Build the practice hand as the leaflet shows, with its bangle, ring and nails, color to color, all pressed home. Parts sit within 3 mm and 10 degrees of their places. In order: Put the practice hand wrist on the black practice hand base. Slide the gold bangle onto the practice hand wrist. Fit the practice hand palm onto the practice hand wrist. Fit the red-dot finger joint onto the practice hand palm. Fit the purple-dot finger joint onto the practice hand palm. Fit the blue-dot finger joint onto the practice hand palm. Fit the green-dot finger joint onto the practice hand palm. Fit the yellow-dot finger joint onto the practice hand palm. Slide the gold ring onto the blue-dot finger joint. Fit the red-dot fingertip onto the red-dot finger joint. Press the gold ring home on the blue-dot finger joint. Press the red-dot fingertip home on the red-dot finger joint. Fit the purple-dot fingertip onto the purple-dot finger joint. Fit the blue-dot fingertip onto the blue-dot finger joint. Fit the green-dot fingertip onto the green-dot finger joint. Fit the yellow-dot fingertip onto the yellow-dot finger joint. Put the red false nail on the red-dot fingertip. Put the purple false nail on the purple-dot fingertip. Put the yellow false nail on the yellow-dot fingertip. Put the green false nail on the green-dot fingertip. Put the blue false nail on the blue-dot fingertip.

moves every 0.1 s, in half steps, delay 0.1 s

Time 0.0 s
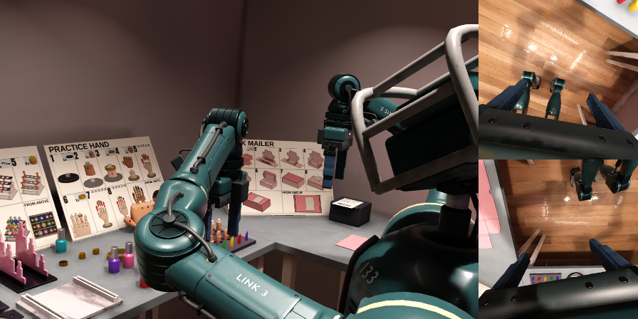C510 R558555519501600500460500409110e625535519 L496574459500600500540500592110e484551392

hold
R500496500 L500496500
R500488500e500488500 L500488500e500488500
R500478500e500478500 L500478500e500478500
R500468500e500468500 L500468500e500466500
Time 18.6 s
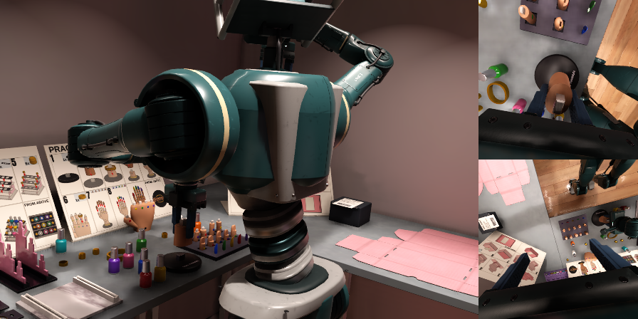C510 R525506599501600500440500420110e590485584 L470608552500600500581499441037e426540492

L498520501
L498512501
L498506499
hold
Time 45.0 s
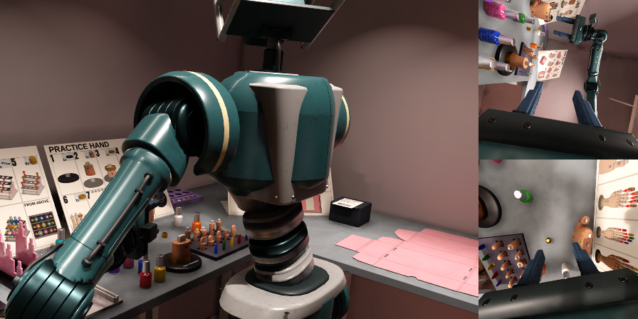C510 R437595605501600499412501548052e509518598 L456580514525500597500400500056e448569386

R469512548
R475510541
R482508528
R490506516
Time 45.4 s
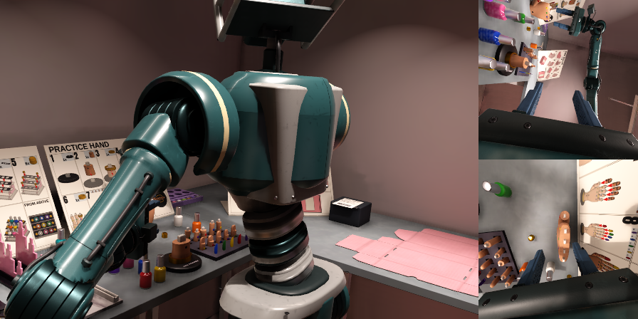C510 R429598616500600499412501548052e498525591 L456580514525500597500400500056e448569386

R494502507
hold
hold
R501504498500500500494
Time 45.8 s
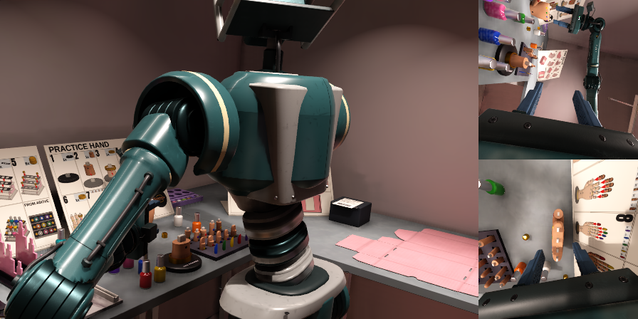C510 R428598617500600500412500548052e497525590 L456580514525500597500400500056e448569386

R501508498
R502516499
R502522499
R502528499500502500500
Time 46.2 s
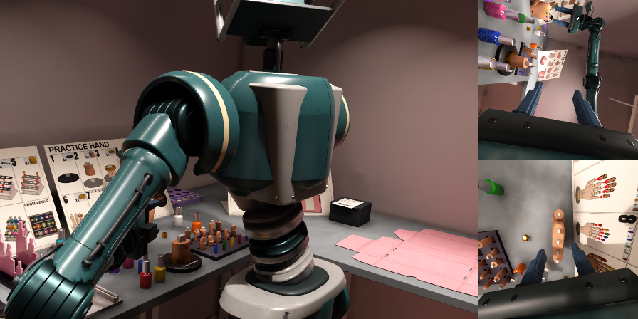C510 R429601617500600500412500548046e497527590 L456580514525500597500400500056e448569386

R501532498
R499534498
R498530499
R500526500
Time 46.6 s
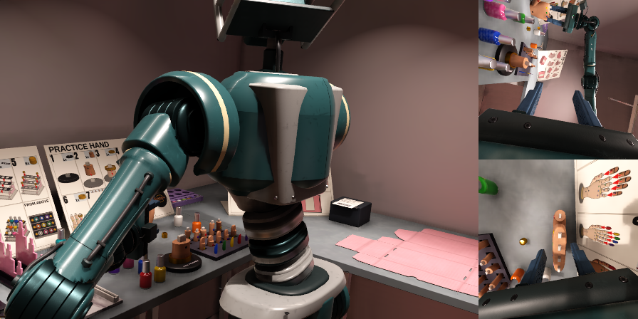C510 R429607616500600500413501549046e495531588 L456580514525500597500400500056e448569386

R500520500
R500514500
R500508500
hold
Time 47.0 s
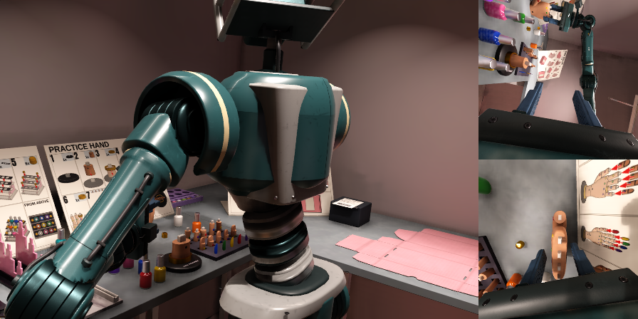C510 R429611616500600500413500549046e495533587 L456580514525500597500400500056e448569386

hold
R499500502499500502466
hold
R500500500
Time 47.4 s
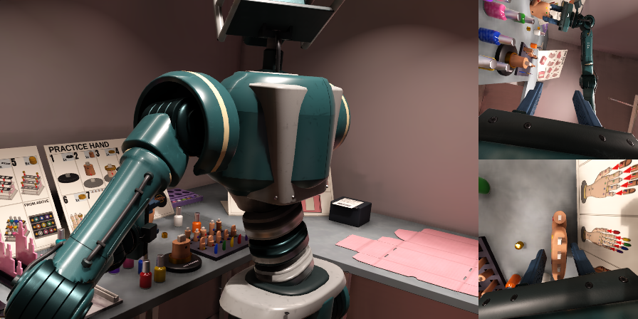C510 R429611617500600499413500549037e495533587 L456580514525500597500400500056e448569386

hold
hold
hold
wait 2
R502494501
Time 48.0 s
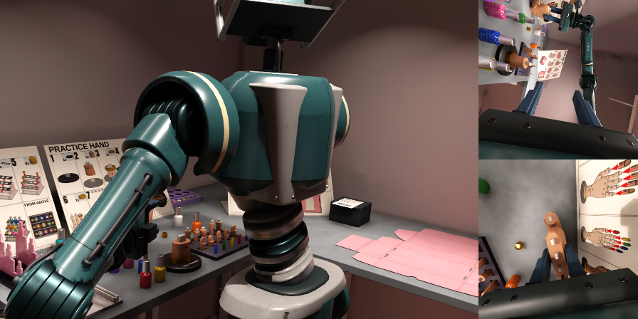C510 R429611616499600499413500549026e495533587 L456580514525500597500400500056e448569386

R502488501
R500476500
R501468496
R504454493
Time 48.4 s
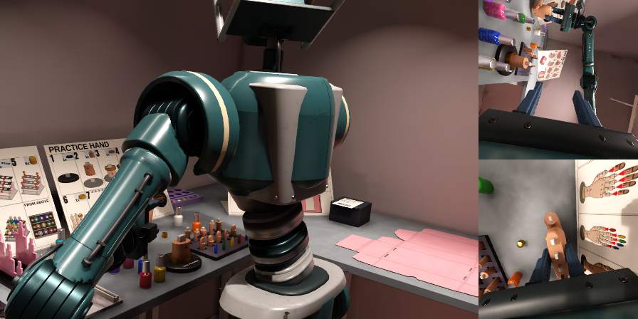C510 R429607616499600499413500549026e497530589 L456580514525500597500400500056e448569386

R509444490
R511436480e526448526
R516434471
R523440460499502498500
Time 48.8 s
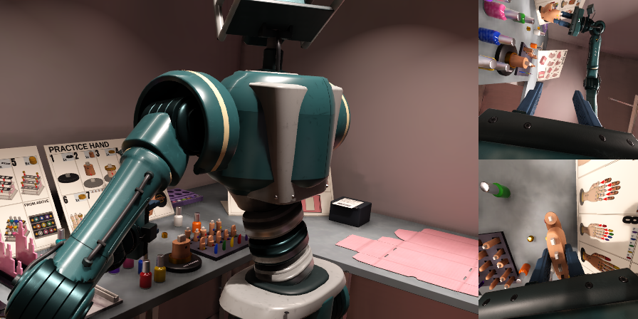C510 R431594612499600500413499549026e503520595 L456580514525500597500400500056e448569386

R532454450499504498500
R539468438500504500500
R546478427500504500500
R550484420498506499500
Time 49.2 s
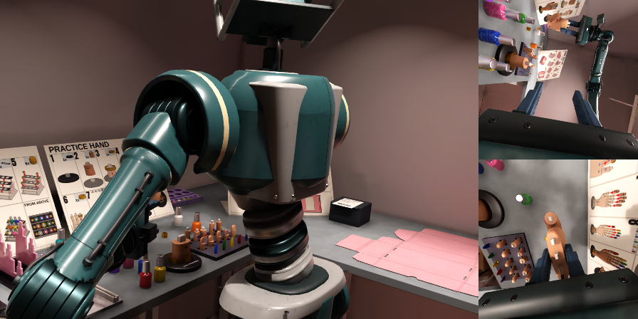C510 R439586599500600500414500551026e513512600 L456580514525500597500400500056e448569386

R550490418498506499500
R550494418498506499500e530480510
R552494419498506499500e523478506
R551492414500506500500
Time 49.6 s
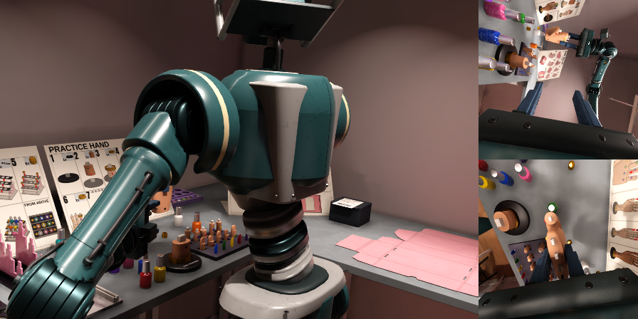C510 R449585584499600500416500554026e519509602 L456580514525500597500400500056e448569386

R550492412500506500500
R547494417499504498500
R543496422499504498500
R539498430500504500500
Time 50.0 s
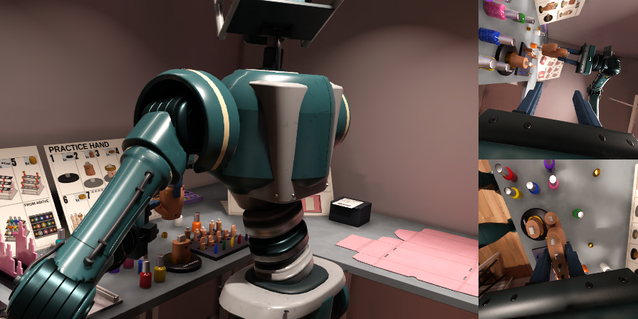C510 R460583564500600500419500558026e521505602 L456580514525500597500400500056e448569386

R535502437
R529508452e489496495
R523512467e491498496
R515516481e494504498
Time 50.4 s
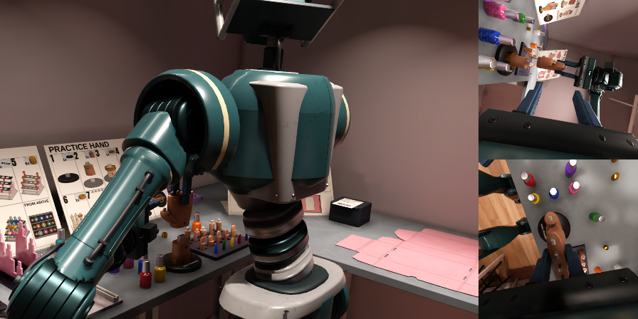C510 R467585554499600500419500559026e519505601 L456580514525500597500400500056e448569386

R509518488498500499500e496508499
R506514493
R504508499
R502504501
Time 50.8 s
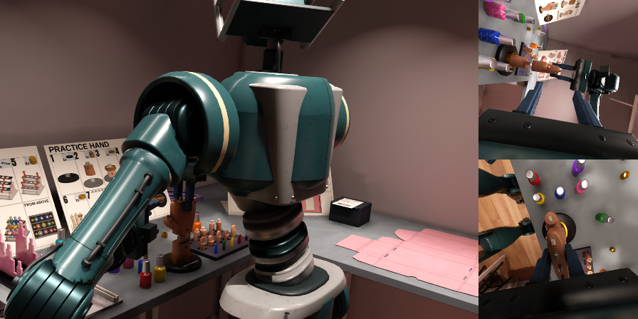C510 R468588552500600499419500559026e519506601 L456580514525500597500400500056e448569386

hold
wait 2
R498500501
hold
R497504503
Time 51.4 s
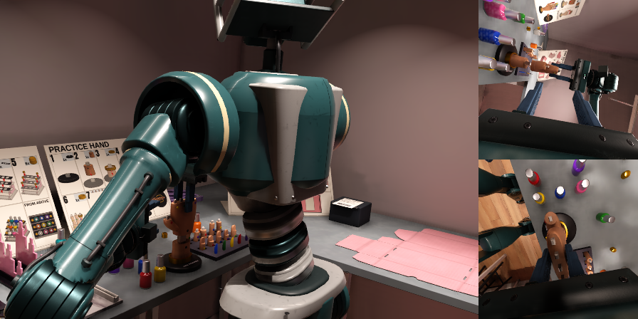C510 R468588552500600499419500559026e518506601 L456580514525500597500400500056e448569386

R497508503
R499510504
R500512500
R501510498
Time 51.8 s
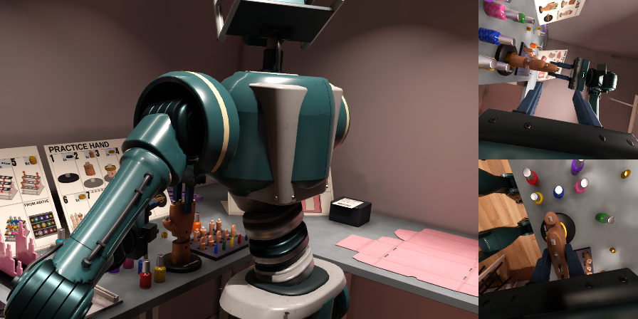C510 R468590553500600499419500559026e518507602 L456580514525500597500400500056e448569386

R501506498
hold
hold
R500500500
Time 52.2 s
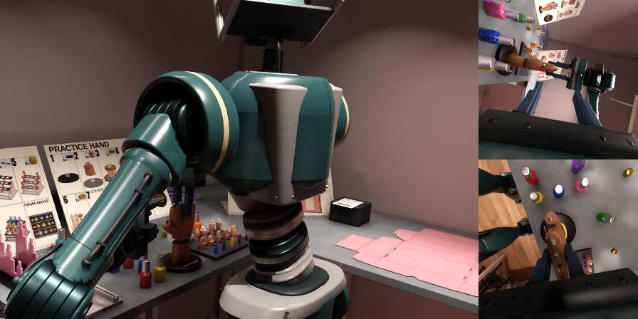C510 R468591553500600499419500559026e518508601 L456580514525500597500400500056e448569386

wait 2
R500502500
R500504500
R500506500
R500508500
R500510500
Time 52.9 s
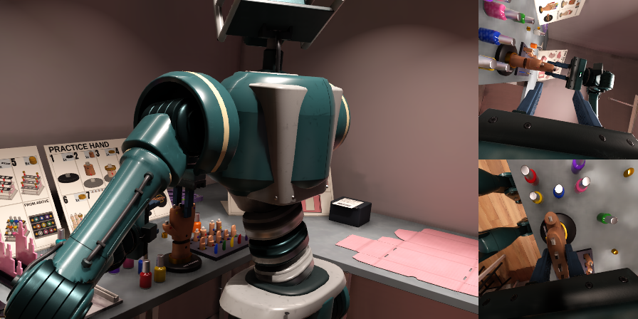C510 R468592553500600499419500559026e518508602 L456580514525500597500400500056e448569386

R500510500
R500510500
R500512500
R500512500
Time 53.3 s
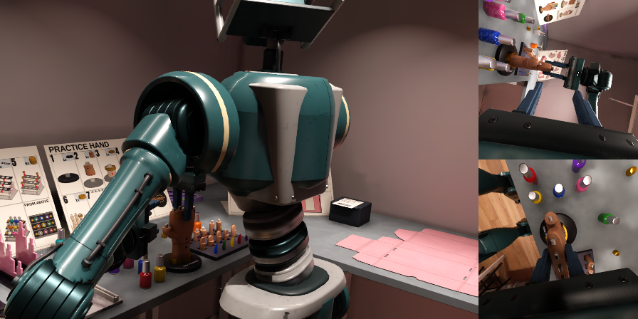C510 R468594553500600499419500559026e517510601 L456580514525500597500400500056e448569386

R498512499
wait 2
R500510500
R500508500
R498504499
R498500499
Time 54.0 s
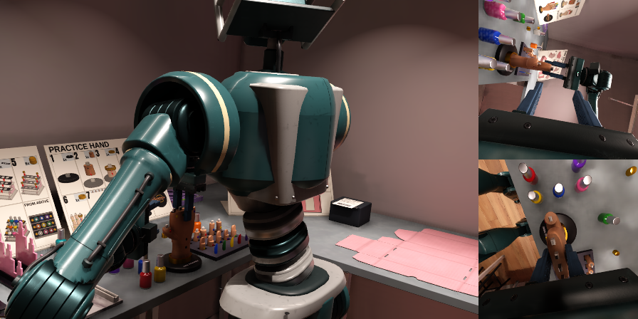C510 R468594553499600500419500559026e517510602 L456580514525500597500400500056e448569386

R498496499
R498492499
R500490500
R500488500
hold
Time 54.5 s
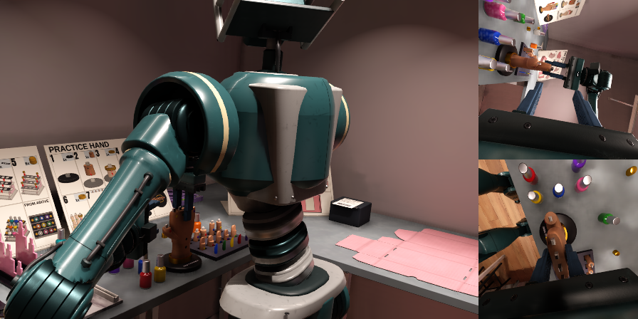C510 R468594553500600499419500559026e517510602 L456580514525500597500400500056e448569386

hold
hold
hold
R501494498
R501496498
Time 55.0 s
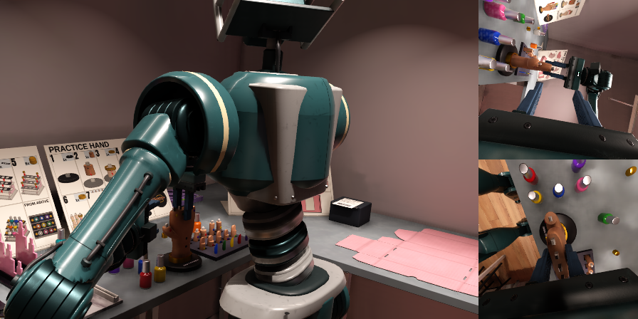C510 R468594553500600499419500559026e517510602 L456580514525500597500400500056e448569386

R501498498
R500498500
hold
hold
R500498500500500500515
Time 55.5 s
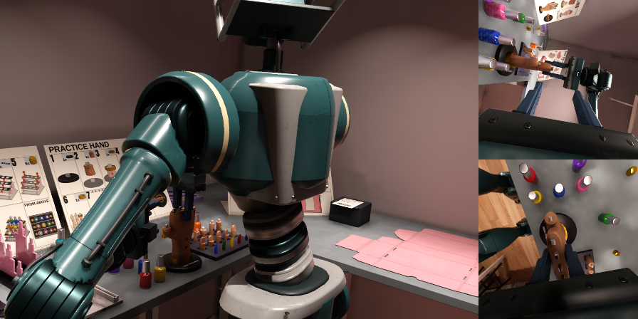C510 R468594553500600499419500559026e517510602 L456580514525500597500400500056e448569386

R500498500500500500514
hold
hold
hold
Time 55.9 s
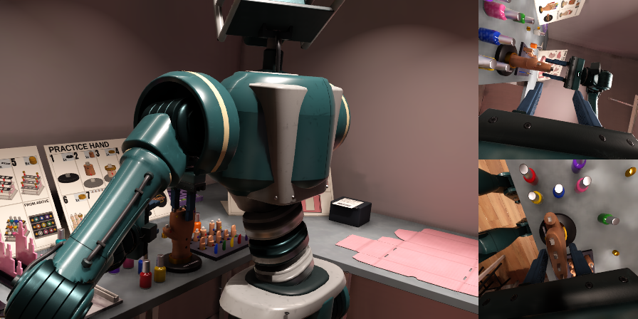C510 R468594553500600499419500559040e517510602 L456580514525500597500400500056e448569386

hold
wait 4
R500494500
R500484500
R501468498
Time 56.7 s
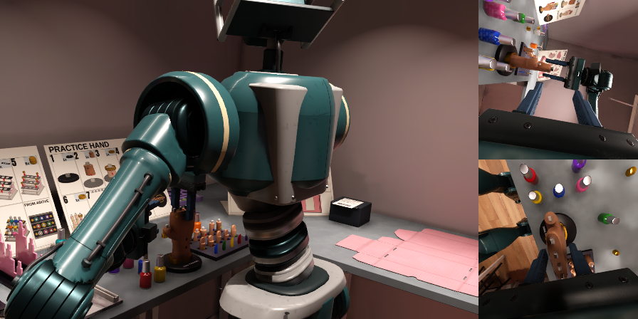C510 R468593553500600499419500559040e517510602 L456580514525500597500400500056e448569386

R501456498500500500496
R504452509
R508456525e531472506
R512470549
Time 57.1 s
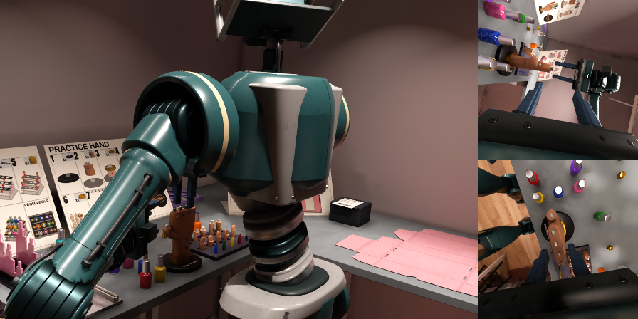C510 R469583555499600499419500559036e522504602 L456580514525500597500400500056e448569386

R515484570
R519496586
R522504590
R522510590
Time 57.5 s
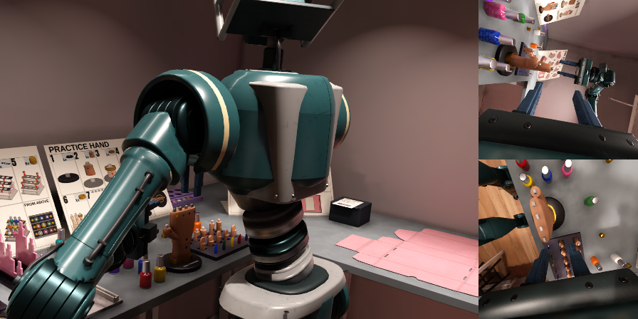C510 R472581569499600499419500559036e533504605 L456580514525500597500400500056e448569386

R522514589
R523522587502498499500
R522530580e539512502
R517546569
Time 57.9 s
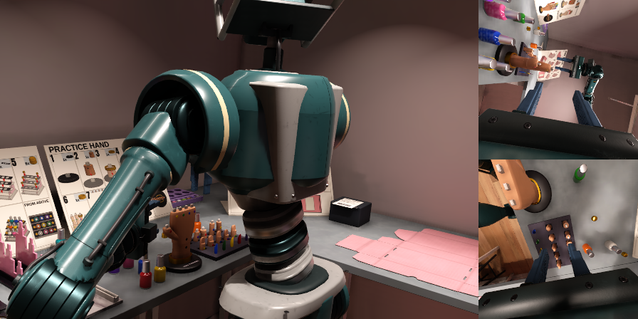C510 R477586590500600499419500558036e548509607 L456580514525500597500400500056e448569386

R511560559
R507570545500500500500
R502570532
R501564519
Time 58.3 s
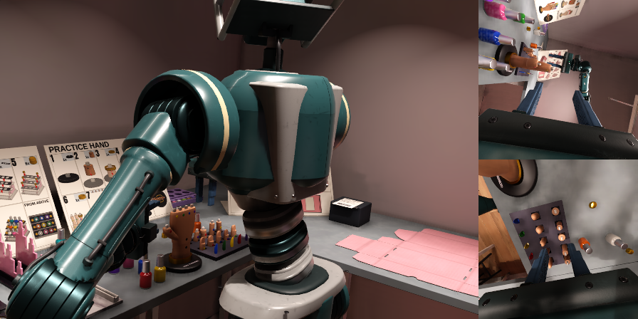C510 R479600600500600499419501558036e548514607 L456580514525500597500400500056e448569386

R503556513
R504546507
R501536502
R499524498
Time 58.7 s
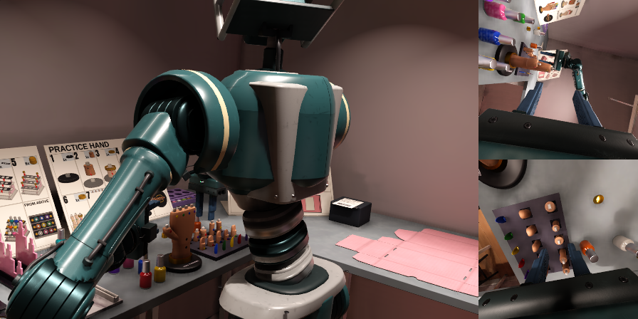C510 R480610602500600499419501558036e546518607 L456580514525500597500400500056e448569386

R497516497e489500501
R498508499
hold
hold
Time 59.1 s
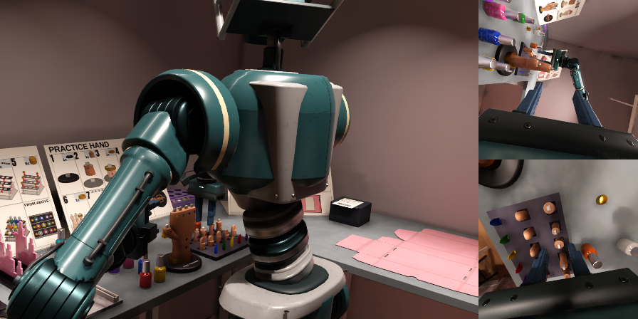C510 R479612601500600499419500558036e544519607 L456580514525500597500400500056e448569386

hold
hold
hold
R499498502
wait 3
R500504500500500500496
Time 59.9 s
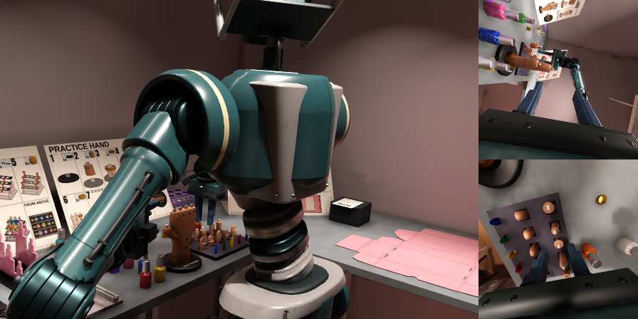C510 R479612602500600499419500558036e544518607 L456580514525500597500400500056e448569386

R500508500
R500516500
R499524498
R499528498
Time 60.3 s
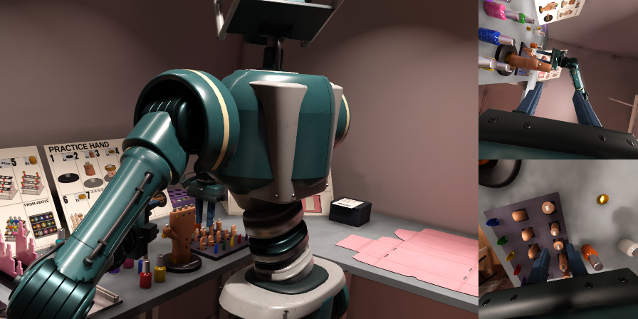C510 R479615602500600499419500558032e544519607 L456580514525500597500400500056e448569386

R498528499
R500526500
R500524500
R499516502
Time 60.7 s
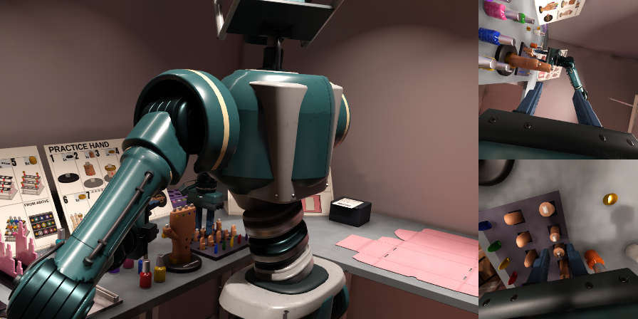C510 R479621602500600499419500558032e541523607 L456580514525500597500400500056e448569386

R500510500
R498504499
hold
hold
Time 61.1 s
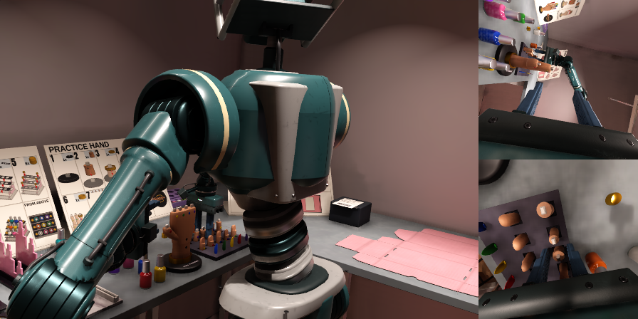C510 R479622602500600499419500558032e540523607 L456580514525500597500400500056e448569386

R500500500
R500500500500500500477
hold
hold
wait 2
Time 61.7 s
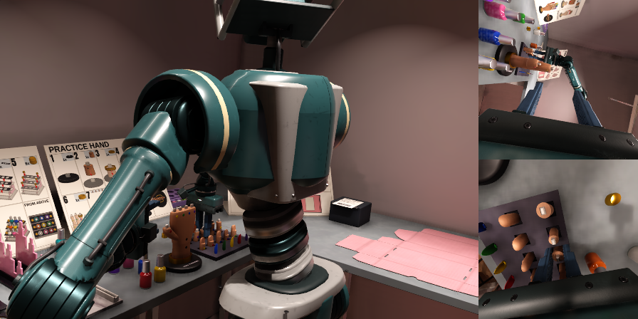C510 R479622602500600499419500558018e540523607 L456580514525500597500400500056e448569386

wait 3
R500494500
R499488502
R499476502
R500466500
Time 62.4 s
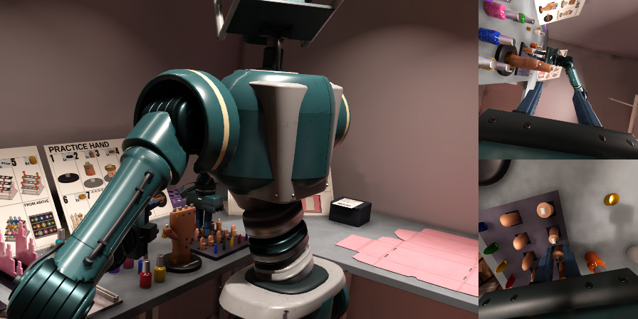C510 R479621602500600499419500558018e541522607 L456580514525500597500400500056e448569386

R501454498
R499446496
R493444486e508472500 Le500502500
R486446476e498472499
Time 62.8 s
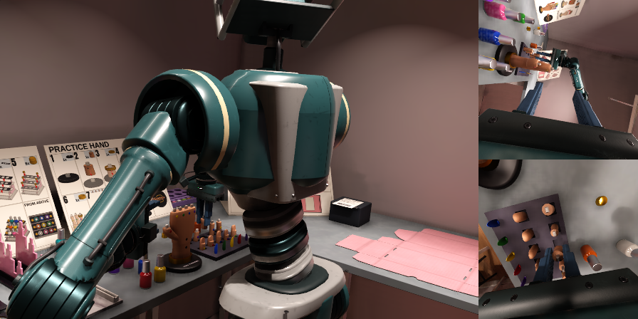C510 R479610601500600499419500558018e544517607 L456580514525500597500400500056e448569386

R477448461e486476498
R469450446e474478497
R460452438e460478496
R458456431
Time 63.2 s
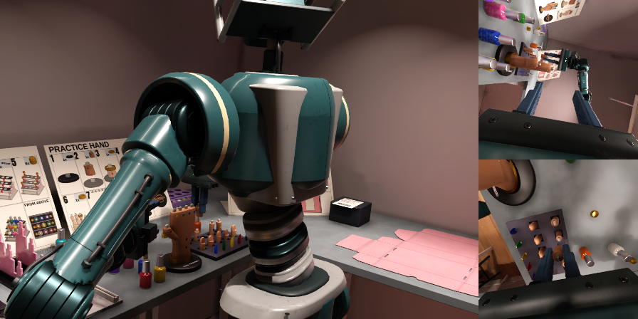C510 R473599592500600500419500558018e539512607 L456580514525500597500400500056e448570386

R457462427
R456468422
R458474423500502500500
R458478425
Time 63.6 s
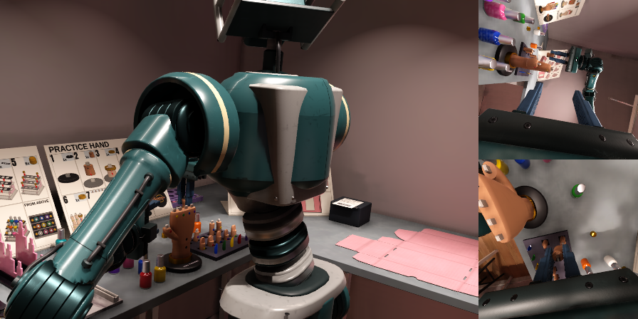C510 R464591576500600500419500558018e526509604 L456580514525500597500400500056e448570386

R458478423e434484476
R458478423e433482472
R463482426499502502500
R475488431
